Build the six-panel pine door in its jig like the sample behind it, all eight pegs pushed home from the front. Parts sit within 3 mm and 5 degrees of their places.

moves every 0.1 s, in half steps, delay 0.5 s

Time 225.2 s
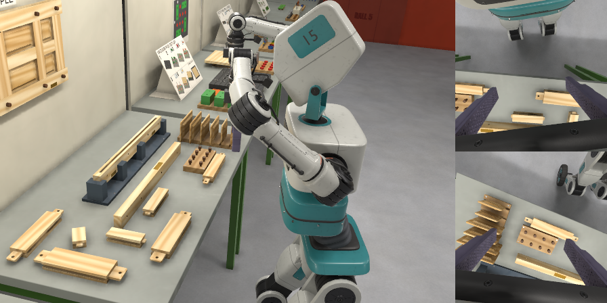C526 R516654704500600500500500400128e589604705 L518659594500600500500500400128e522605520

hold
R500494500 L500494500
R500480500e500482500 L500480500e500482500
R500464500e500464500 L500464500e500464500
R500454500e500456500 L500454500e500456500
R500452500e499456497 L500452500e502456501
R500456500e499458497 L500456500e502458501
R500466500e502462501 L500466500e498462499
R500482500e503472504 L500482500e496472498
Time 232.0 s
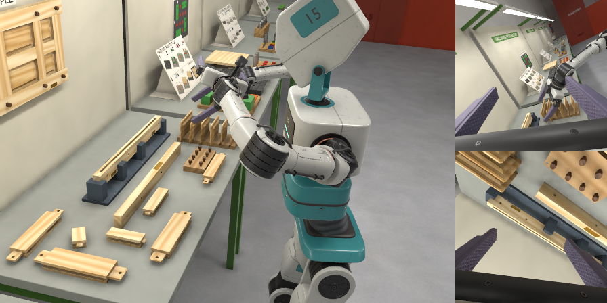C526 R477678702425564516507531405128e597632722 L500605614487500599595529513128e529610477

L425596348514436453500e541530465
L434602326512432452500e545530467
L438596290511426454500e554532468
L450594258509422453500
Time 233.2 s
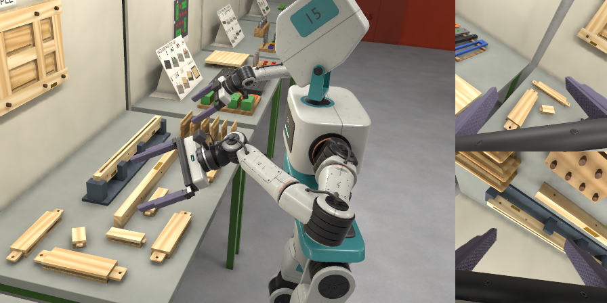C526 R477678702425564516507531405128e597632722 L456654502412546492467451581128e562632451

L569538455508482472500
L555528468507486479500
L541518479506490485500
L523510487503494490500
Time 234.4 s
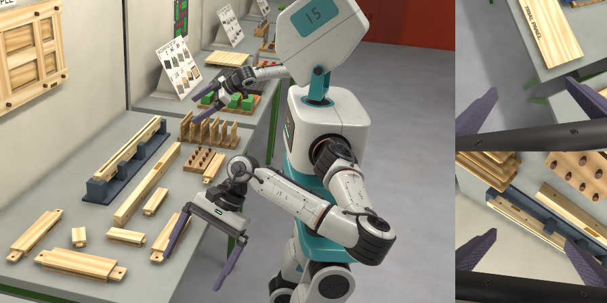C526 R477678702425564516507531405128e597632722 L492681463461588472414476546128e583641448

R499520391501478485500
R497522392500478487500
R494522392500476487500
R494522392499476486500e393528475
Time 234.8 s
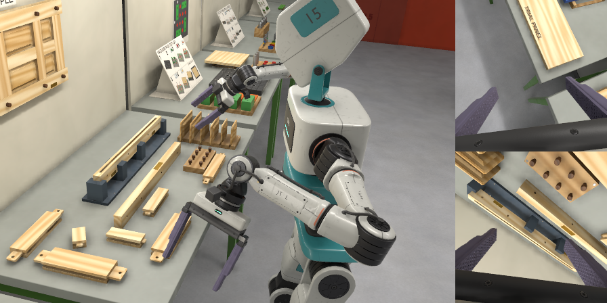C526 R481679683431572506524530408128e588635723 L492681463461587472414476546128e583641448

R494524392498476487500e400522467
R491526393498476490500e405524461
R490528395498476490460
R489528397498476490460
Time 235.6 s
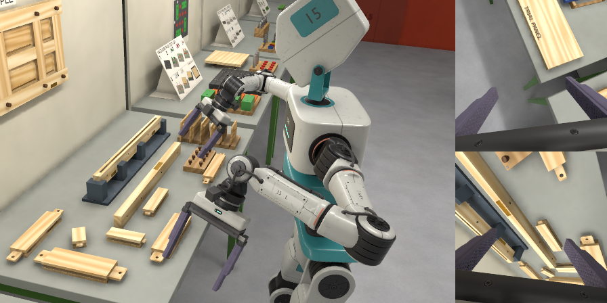C526 R479689635448584484560523423128e543649713 L492681463460587472414476546128e583640448

R489534397495476493500e449516434
R489536399494476494500
R488534400494476494500
R489538401494476494500
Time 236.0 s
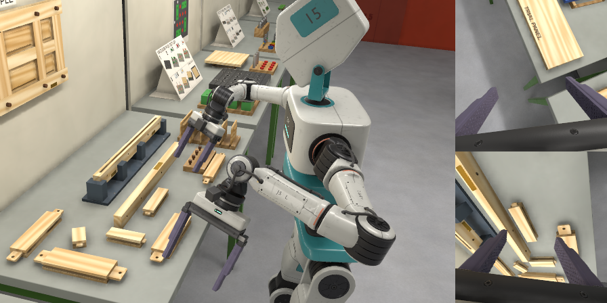C526 R477695615457587475573517434088e530653703 L492681463461587472414476546128e583640448

R489542401494476494500
R490546404492476494500
R491548407491478495500
R493550419490480497500
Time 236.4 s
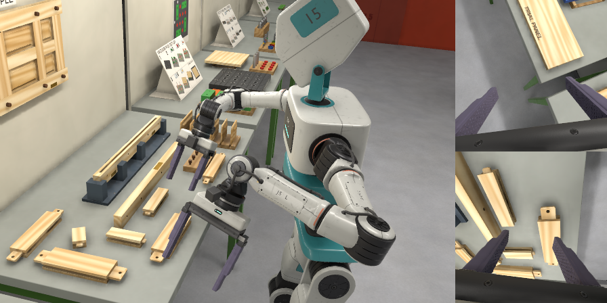C526 R474703592469588466585510448084e519657687 L492681463461587472414476546128e583641448

R493546437492482498500
R496528466
hold
hold
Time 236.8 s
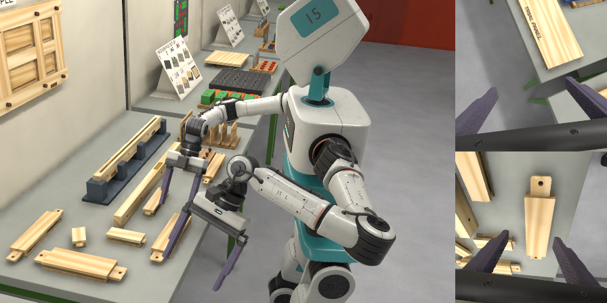C526 R472712570481588457593503464084e512663671 L492681463461587472414476546128e583641448

R499500502500500500500
hold
hold
R499518502
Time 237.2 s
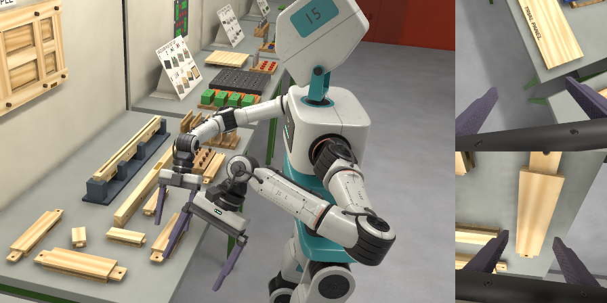C526 R471720559487587452597500474084e511668660 L492681463460587472414476546128e583641448

R499536502
R500544500
R498540499e504512500
R500526500
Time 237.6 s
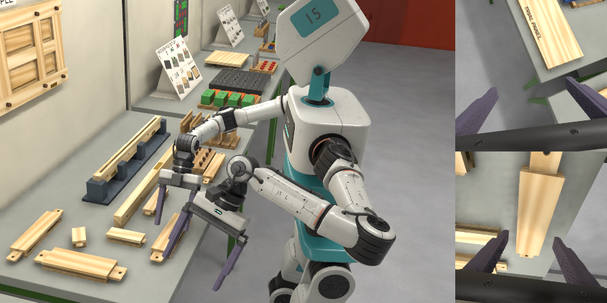C526 R471720559487587452597500474084e511668660 L492681463460587472414476546128e583641448

hold
hold
R499500502500500500460
R499500502500500500460
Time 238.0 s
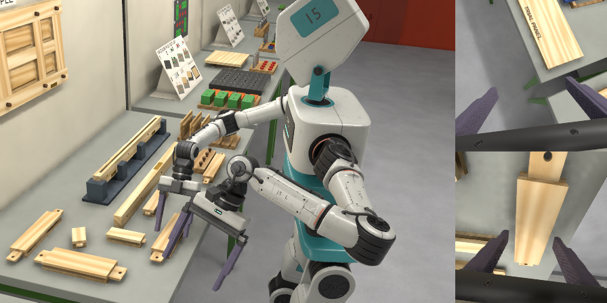C526 R471727559487587452597500474084e512671659 L492681463460587472414476546128e583641448

R500500500500500500460
R500500500500500500460
R500500500500500500460
R500500500500500500490
R500496500500500500490
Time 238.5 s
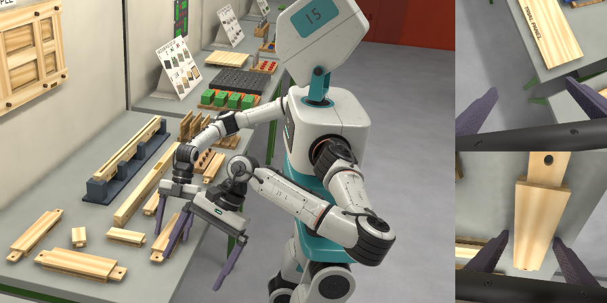C526 R471729559487587452597500474084e512672659 L492681463460587472414476546128e583641448

R500480500500500500490
R500458500
R500448500
R500448500
R501468498
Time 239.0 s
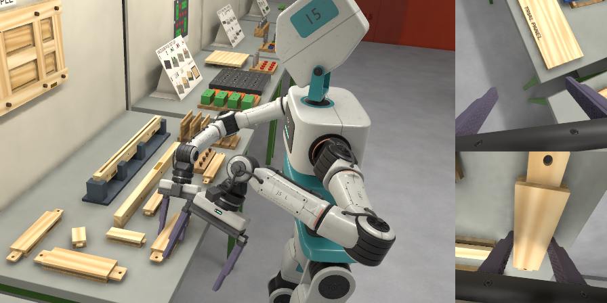C526 R471729559487587452597500474060e512672659 L492681463460587472414476546128e583641448

R500488500
hold
hold
R486474526506490514500
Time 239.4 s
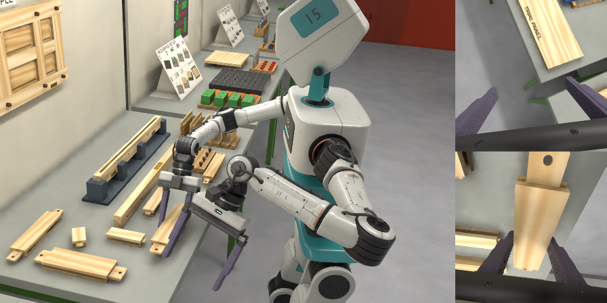C526 R471721559487587452597500474060e511669660 L492681463460587472414476546128e583641448

R472448553514482528500
R463436573520476535500
R461440581523474537500
R457444588526472537500
R455448592529472536500e510448553
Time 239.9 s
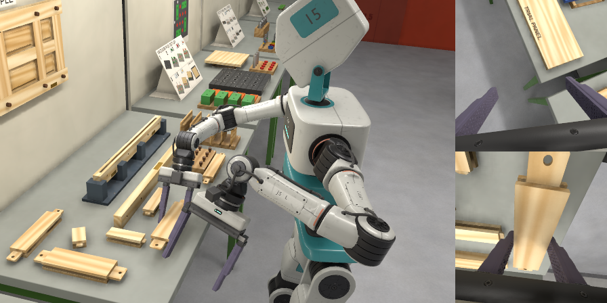C526 R471718560486587452597501475060e510665662 L492681463460587472414476546128e583641448

R454452594531474535500
R456454595532474533500
R455456596533474531500
R453456597535474532500
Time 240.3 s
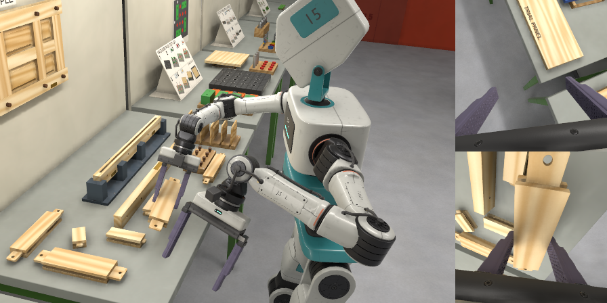C526 R464706574472587460596527492060e510658670 L492681463460587472415476546128e583641448

R453460595539474530500
R453460597539476528500
R453462597542476527500
R453464597543478525500e527476535
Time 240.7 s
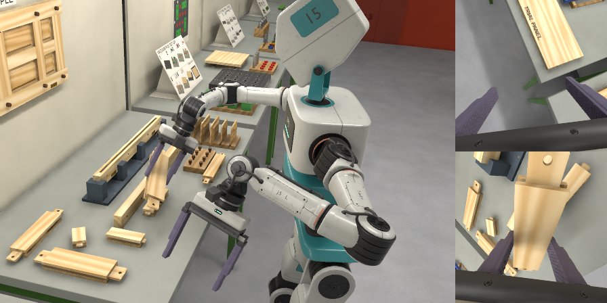C526 R454695594456585472584550521060e513648681 L492681463460587472414476546128e583641448

R450466598544480524500e528474533
R450468598545480522500
R448470597546480520500
R446472596549482519500
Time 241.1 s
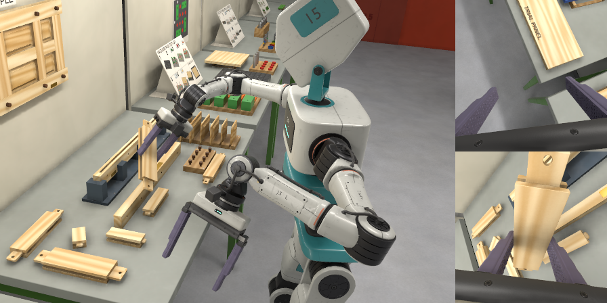C526 R443686616441579486564557551060e519641691 L492681463460587472414476546128e583641448

R446478596550484517500
R443482594548486517500
R443490581544488515500
R451496567538492509500
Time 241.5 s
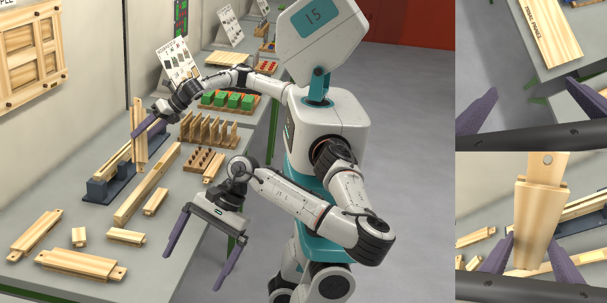C526 R432679637429570500544545578060e524637698 L492681463460587472414476546128e583641448

R471500537522496505500
R491500509507498504500
R500500500
hold
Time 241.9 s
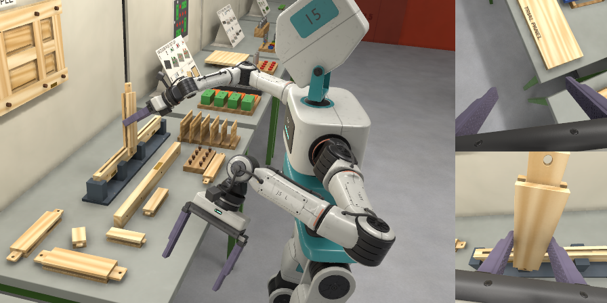C526 R418674661418555515527513595060e528636702 L492681463460587472415476546128e583641448

hold
R503508499
R504514497
R504518497
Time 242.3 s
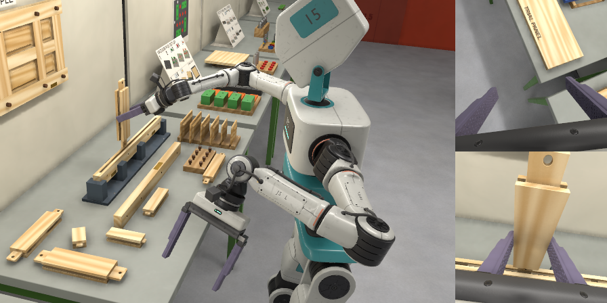C526 R413674668416550520523500597060e528636702 L492681463460587472414476546128e583641448

R501518498
R500526500e500502500
R500534500
R500534500
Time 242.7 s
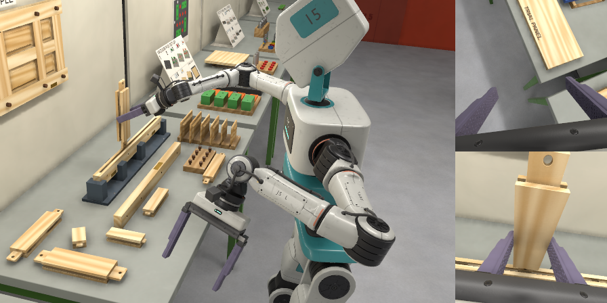C526 R413675667416550520523501597060e528637702 L492681463460587472414476546128e583641448

R500528500
R501512498
hold
hold
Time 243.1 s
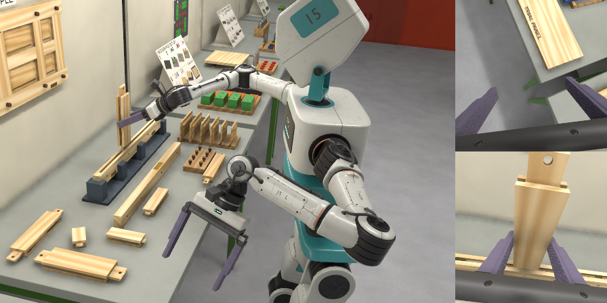C526 R413680667416550520523500597060e528638702 L492681463460587472415476546128e583641448

R500504500501500498522
hold
hold
R502504501498500499500
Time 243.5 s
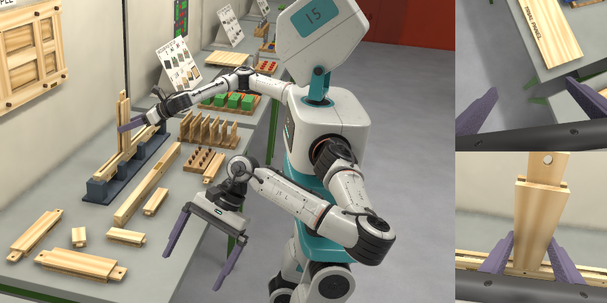C526 R413684667415549520523500597060e527640701 L492681463460587472414476546128e583641448

hold
R500498500
R503496499 L502500505
R523484494 L505494537
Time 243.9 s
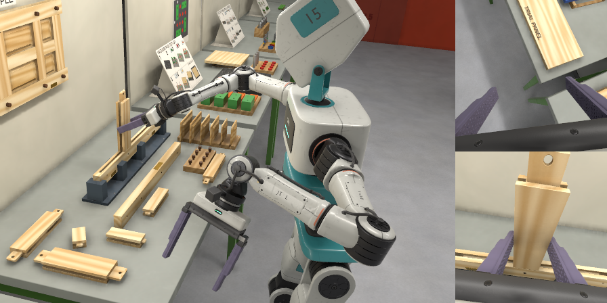C526 R413685667416550520523500597072e527640701 L492681463460587472414476546128e583641448

R544474490 L509490573
R551468489 L511492594
R546472491 L510498605
R529484493 L506506608503500499500
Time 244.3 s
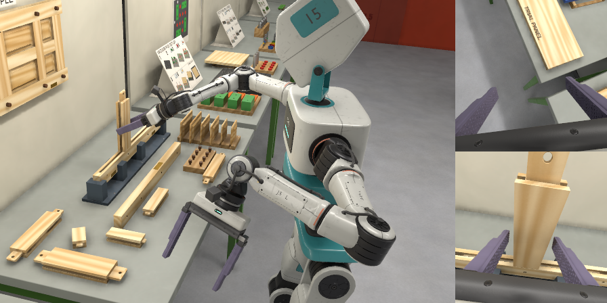C526 R413685667416550520523500597082e527640701 L492681463460587472414476546128e583641448

L506508608508500498500
L506510608512500495500e415468527
L505514609514500494500e417466533
L502514610515500492500e415470541
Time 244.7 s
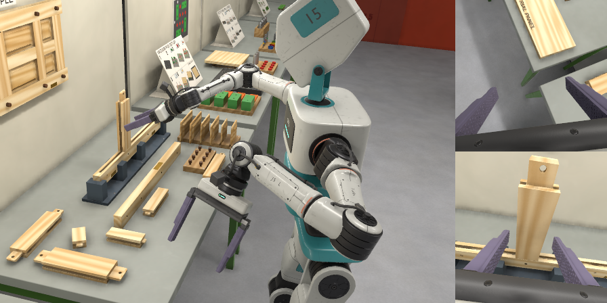C526 R423679665416550520523501597082e531638705 L494680480460587472415476546128e576638448

L504516611518500492500e419478545
L504516611520500493500e427482547
L504518611520502493500e431486552
L502518610521500491500
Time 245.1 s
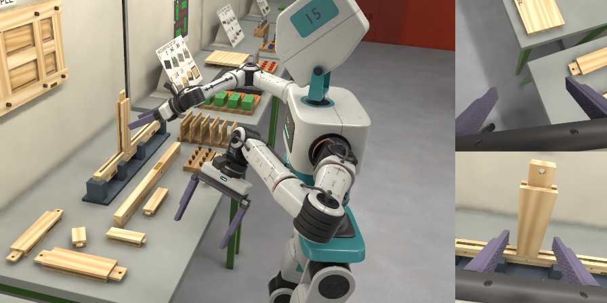C526 R425678664416550520523500597082e533638706 L495682507462590478414475544128e552630454

L502518610521500491500
L502520610521500491500
L501520612521500491460
L501520612521500491460e452510560
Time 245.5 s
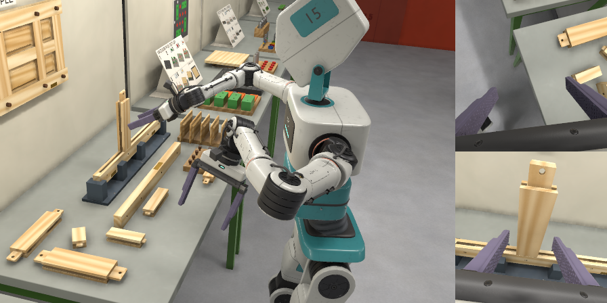C526 R425678664416550520523500597082e532637706 L496685528467594488412474541128e539626462

L502522610522500489460e458514557
L502522610522500489500e462522554
L501522609524500490460e466526559
L501524609524500490472
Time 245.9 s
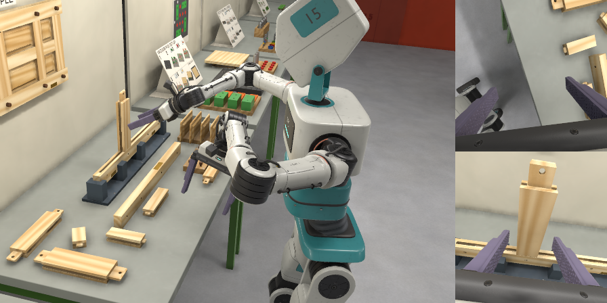C526 R425678664416550520523500597082e532638706 L497690556475597503410476536128e521626479

L501524609522500489500
L501524609522500489500
L498524610524498488500
L499524608524498488500
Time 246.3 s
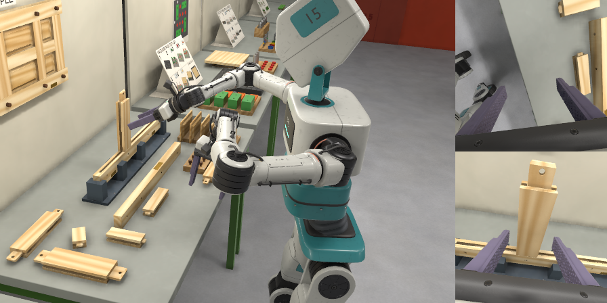C526 R425678664416550520523500597082e532638706 L497694577483597516408478533088e514629489

L499526608523500487500e489538558
L499528608523500487500
L500528606523500487500
L500530606524500485500
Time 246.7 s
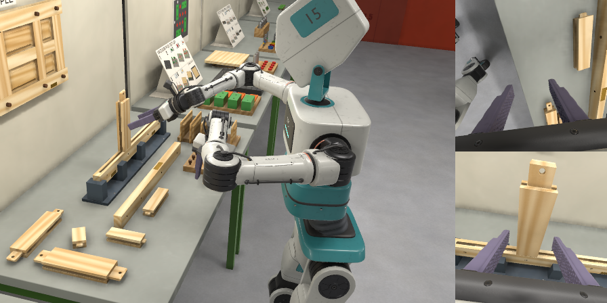C526 R425678665416550520523500597082e532638706 L498700602491594532406482529066e507636504

L498532606524498485500
L497536603524498485500
L497538598523500487500
L498540588520500488500e525548559
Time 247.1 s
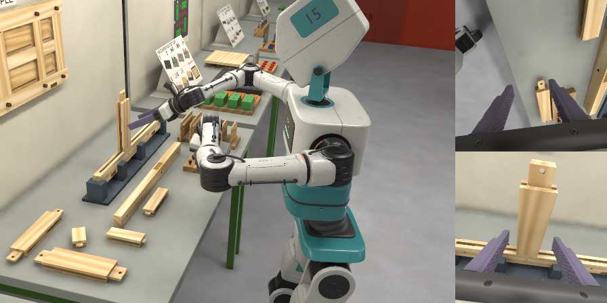C526 R425678665416550520523500597082e532638706 L498706629503587548404489525066e505649521

L498538572517500489500
L497526539512498495500
hold
L495502497
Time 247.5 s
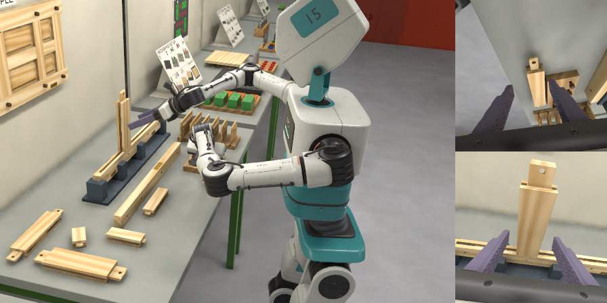C526 R425678665416550520523500597082e532638706 L499714652513577562403497524066e508662537

hold
L496504500
L496522498
L495540497
